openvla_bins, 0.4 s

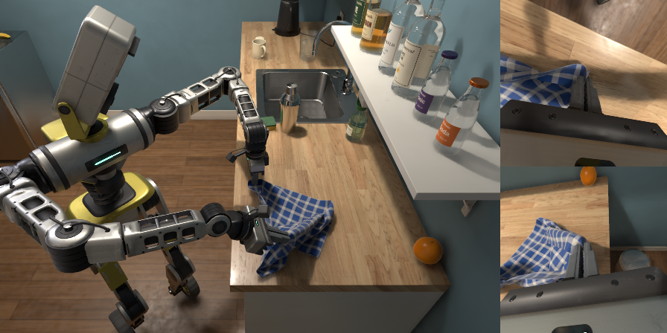R 87 184 851, 80 30 52, 22 66 -72, 4. L 16 48 1165, 0 74 68, -15 -67 73, 2. Camera 1775, 0 -74 -68

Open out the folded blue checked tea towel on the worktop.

128 128 128 128 128 128 13 135 104 153 128 133 132 0
